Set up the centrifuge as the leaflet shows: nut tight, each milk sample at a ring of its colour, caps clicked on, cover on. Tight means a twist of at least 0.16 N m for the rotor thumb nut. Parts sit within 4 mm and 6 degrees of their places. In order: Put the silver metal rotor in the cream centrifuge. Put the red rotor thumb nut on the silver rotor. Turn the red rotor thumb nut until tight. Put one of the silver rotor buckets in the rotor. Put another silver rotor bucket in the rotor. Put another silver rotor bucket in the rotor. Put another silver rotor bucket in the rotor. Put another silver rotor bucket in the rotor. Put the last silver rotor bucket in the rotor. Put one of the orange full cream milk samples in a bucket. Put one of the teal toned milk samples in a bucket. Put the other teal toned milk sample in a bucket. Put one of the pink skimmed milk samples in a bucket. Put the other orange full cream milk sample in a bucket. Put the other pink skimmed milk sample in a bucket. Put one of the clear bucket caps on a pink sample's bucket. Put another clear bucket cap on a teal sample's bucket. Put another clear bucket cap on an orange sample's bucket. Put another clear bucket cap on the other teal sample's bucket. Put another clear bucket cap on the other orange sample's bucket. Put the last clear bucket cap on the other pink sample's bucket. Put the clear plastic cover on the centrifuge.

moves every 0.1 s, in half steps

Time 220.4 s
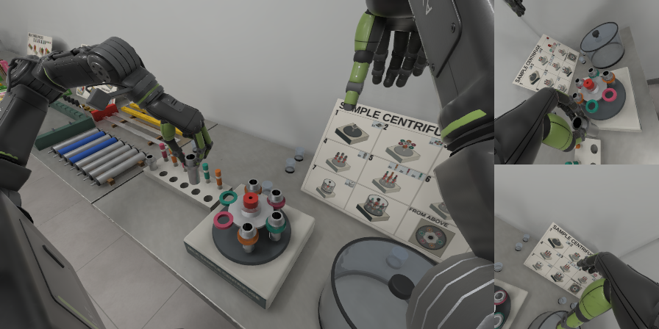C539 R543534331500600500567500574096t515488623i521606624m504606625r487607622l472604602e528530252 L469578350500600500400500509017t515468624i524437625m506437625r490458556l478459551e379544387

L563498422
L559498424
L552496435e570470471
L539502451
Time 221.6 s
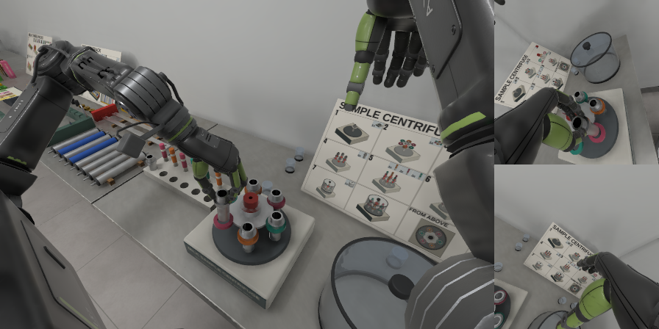C539 R543534331500600500567500574096t515488623i521606624m504606625r487607622l472604602e528530252 L486585331500600500400500509017t515468624i524437625m506437625r490458556l478459551e402538381

L496498500
hold
hold
L496498498500500498500
L496500498
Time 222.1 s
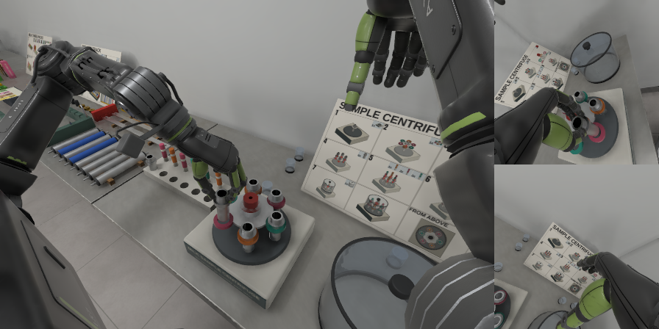C539 R543534331500600500567500574096t515488623i521606624m504606625r487607622l472604602e528530252 L485585331500600500400500509017t515468624i524437625m506437625r490458556l478459551e401538382

L496500500500500498500
L496500500500500498500
L496500500498500496500
hold
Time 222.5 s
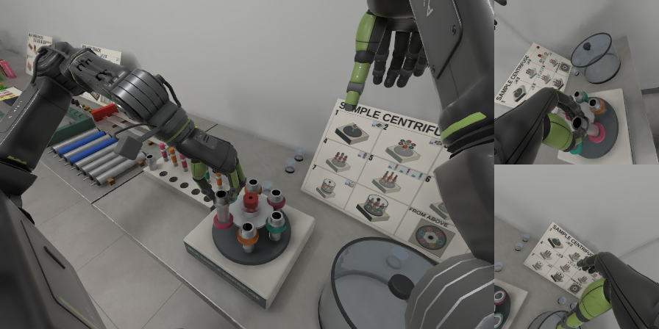C539 R543534331500600500567500574096t515488623i521606624m504606625r487607622l472604602e528530252 L485585331502600499400502509017t515468624i524437625m506437625r490458556l478459551e400539382

hold
L496498500500500498500t503483495i498510497r500499500
hold
L496498500500500498500
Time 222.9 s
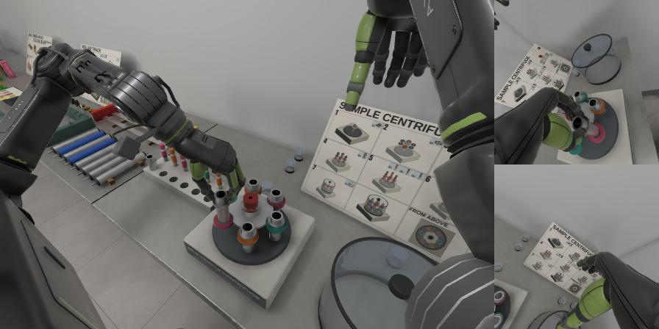C539 R543534331500600500567500574096t515488623i521606624m504606625r487607622l472604602e528530252 L485585331503600499400503509017t516468624i524437625m506437625r490457556l478459551e400539383

hold
L498498498
hold
hold
hold
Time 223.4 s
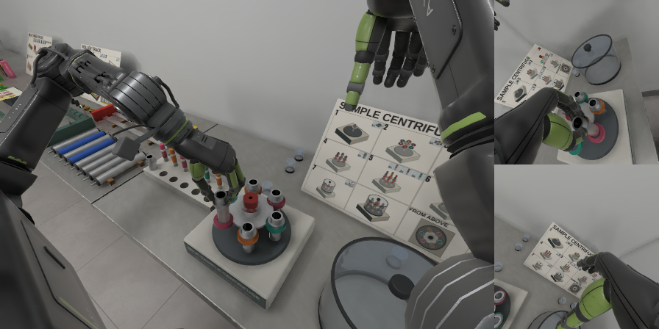C539 R543534331500600500567500574096t515488623i521606624m504606625r487607622l472604602e528530252 L485586331504600499400504509017t517468624i524437625m506437625r490457556l478459551e400539383

Lt500483495
L496500502
hold
L496498500
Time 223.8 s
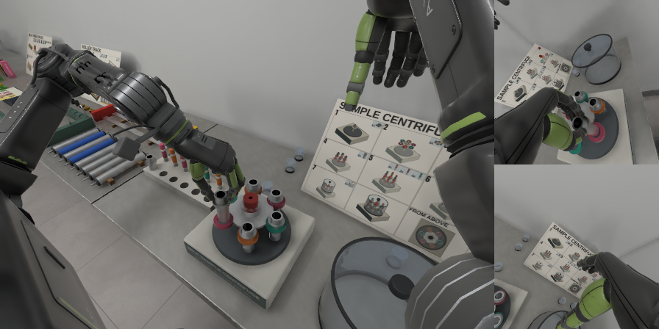C539 R543534331500600500567500574096t515488623i521606624m504606625r487607622l472604602e528530252 L485586331504600499400504509017t516469624i524437625m506437625r490457556l478459551e399540383

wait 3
L498500500
L496500500498500502500
L496500500
L498502500
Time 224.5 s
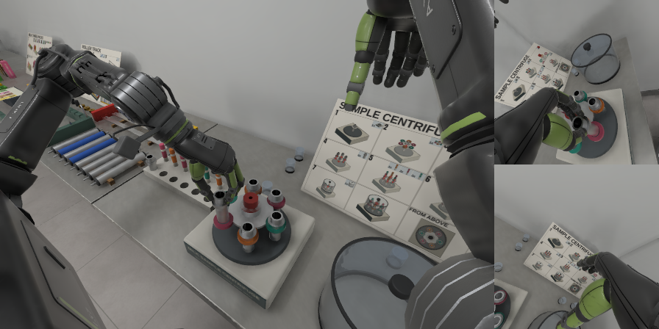C539 R543534331500600500567500574096t515488623i521606624m504606625r487607622l472604602e528530252 L484586331503600498400503509017t516469624i524437625m506437625r490457556l478459551e399540383

L498506498
L498508498
L498508500
L498506500500500502500
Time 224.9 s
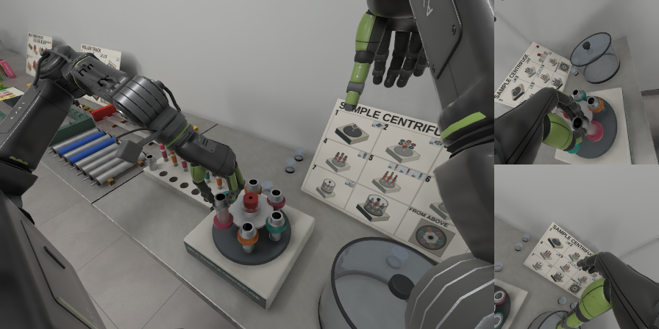C539 R543534331500600500567500574096t515488623i521606624m504606625r487607622l472604602e528530252 L485588331503600498400503509017t516469624i524437625m506437625r490457556l478459551e400541383

L496506500
hold
hold
hold
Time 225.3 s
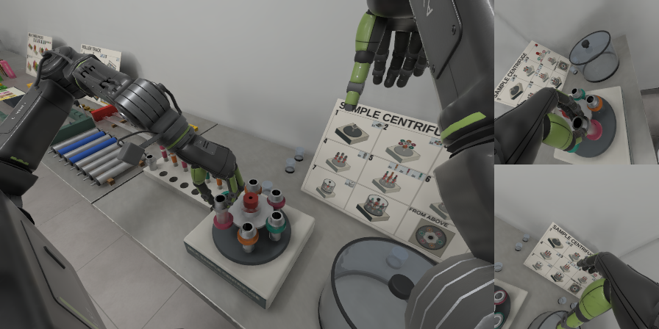C539 R543534331500600500567500574096t515488623i521606624m504606625r487607622l472604602e528530252 L484589331502600498400502509017t516469624i524437625m506437625r490457556l478459551e400541384

L498506498e500498500
L498516498
L498522498
L498526498
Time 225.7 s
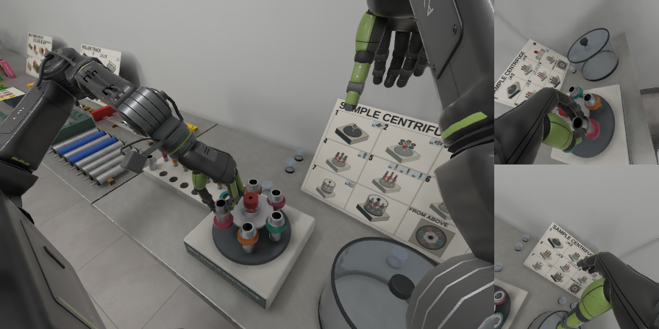C539 R543534331500600500567500574096t515488623i521606624m504606625r487607622l472604602e528530252 L484592331502600498400502509017t516469624i524437625m506437625r490457556l478459551e400542384

L498526500
L498524500
L498518500
L498512498t500483494
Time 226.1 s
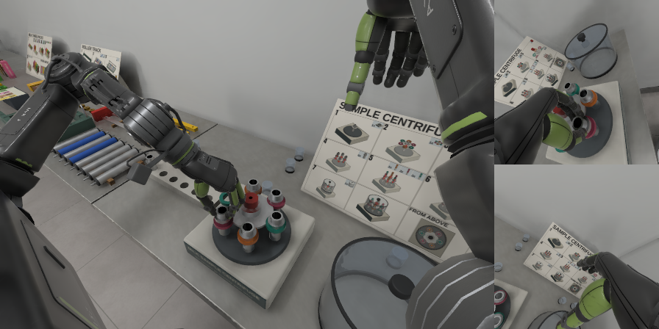C539 R543534331500600500567500574096t515488623i521606624m504606625r487607622l472604602e528530252 L484598331502600498400502509017t516469624i524437625m506437625r490457556l478459551e401544385

L498508498
L498508500
hold
hold
hold
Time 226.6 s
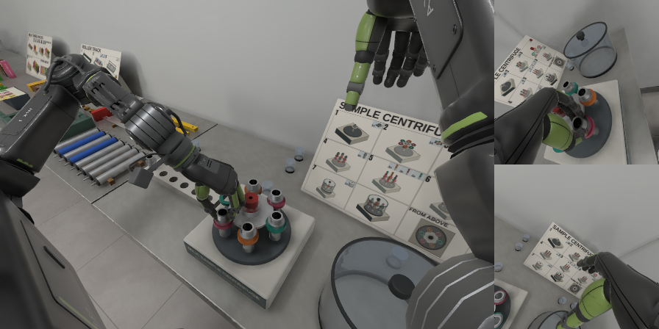C539 R543534331500600500567500574096t515488623i521606624m504606625r487607622l472604602e528530252 L485600331502600498400502509017t515469624i524437625m506437625r490457556l478459551e402545385

Lt500491498i499505499m500504499
L498500498t501500500i500501500m500501500
Lt500502500i500498500m500498500
Lt500504500i500496500m500496500
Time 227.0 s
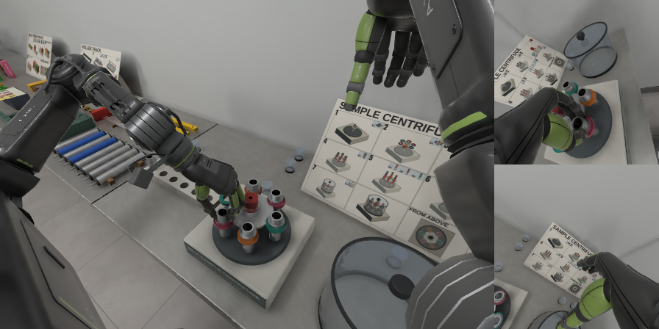C539 R543534331500600500567500574096t515488623i521606624m504606625r487607622l472604602e528530252 L485600331502600498400502509020t516471625i525436625m506436625r490457556l478459551e402545385

Lt500508500i500491500m500491500r500501502l500501501
Lt500508500i499491500m500490501r500500504l500502505
Lt500505500i499495500m500490501r500501504
Li499499500m500497500r500503504
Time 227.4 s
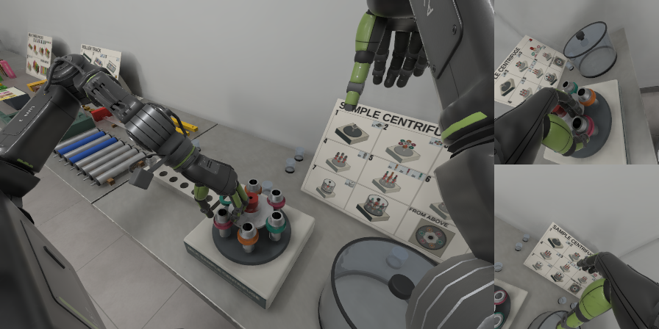C539 R543534331500600500567500574096t515488623i521606624m504606625r487607622l472604602e528530252 L485600331502600498400502509037t515478625i524427625m506425625r490458560l478461555e402545385

Li500501500m500502500r500502504
L498496500r500501505l501500502
L498488500
L498478498r500500502
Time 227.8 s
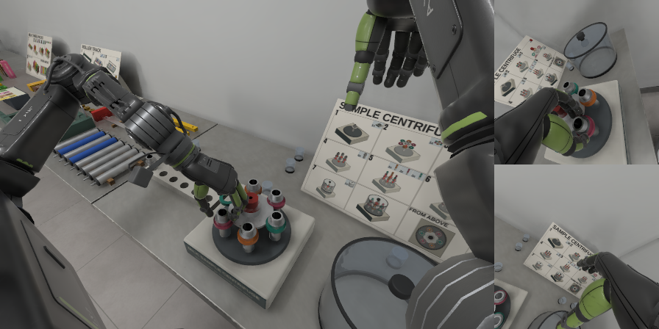C539 R543534331500600500567500574096t515488623i521606624m504606625r487607622l472604602e528530252 L485598331502600498400502509036t515479625i524428625m506428625r490460565l479461557e402545385

L496464502r500500501l500500502e490482495
L490450507
L477454523l500500502
L457474549
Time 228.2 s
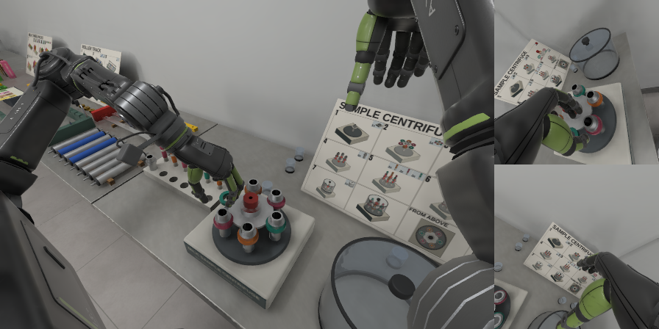C539 R543534331500600500567500574096t515488623i521606624m504606625r487607622l472604602e528530252 L482590335502600498400502509036t515479625i524428625m506428625r490460566l479461559e397542385

L440490568
L431498575e403530520
L429498577
L429496579502500502500
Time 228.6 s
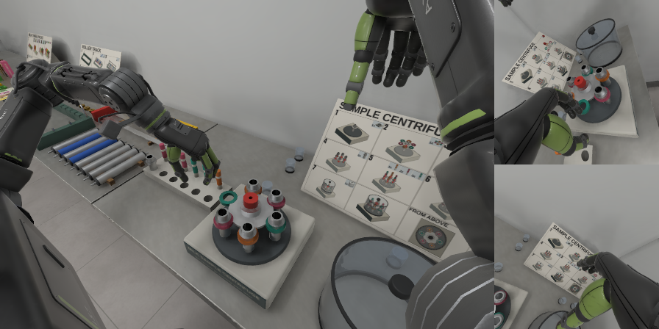C539 R543533331500600500567500574096t515488623i521606624m504606625r487607622l472604602e528530252 L467589351502600498400502509036t515479625i524428625m506428625r490460566l479461559e377548389

L431496579
L431496577
L431496575e417534485
L431498575
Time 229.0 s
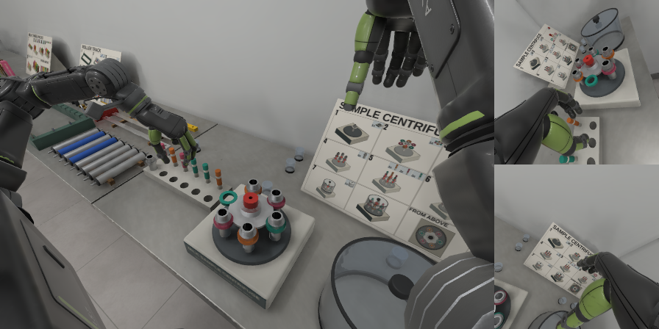C539 R543534331500600500567500574096t515488623i521606624m504606625r487607622l472604602e528530252 L452589368502600498400502509036t515479625i524428625m506428625r490460566l479461559e358557387

L431498575502500502500
L433498576
L433498578
L431498577
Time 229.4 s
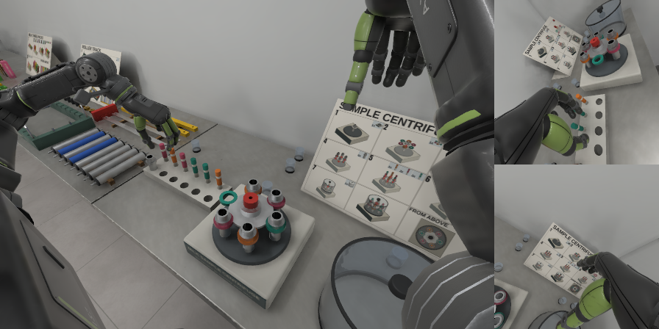C539 R543533331500600500567500574096t515488623i521606624m504606625r487607622l472604602e528530252 L438589385501600499400501509036t515479625i524428625m506428625r490460566l479461559e344564383

L429496575
L429496575502500502500
L433502574
L434510572
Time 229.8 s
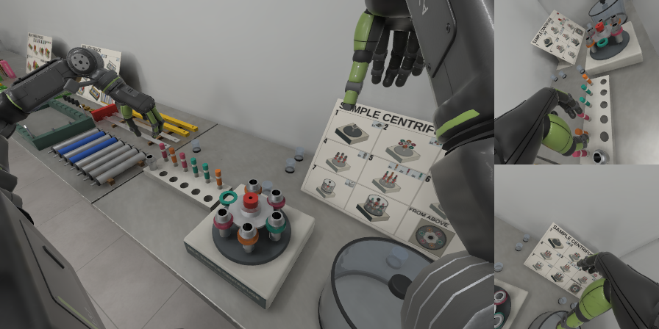C539 R543533331500600500567500574096t515488623i521606624m504606625r487607622l472604602e528530252 L423590401501600499400501509036t515479625i524428625m506428625r490460566l479461559e336569378

L446532562
L463560542
L479578523
L493578508
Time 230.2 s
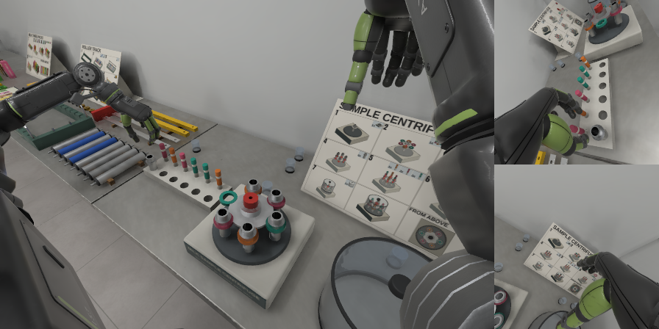C539 R543534332500600500567500574096t515488623i521606624m504606625r487607622l472604602e528531252 L415603410500600499400500509036t515479625i524428625m506428625r490460566l479461559e332573375

L498568498
L498552494
L500540496
L500532496
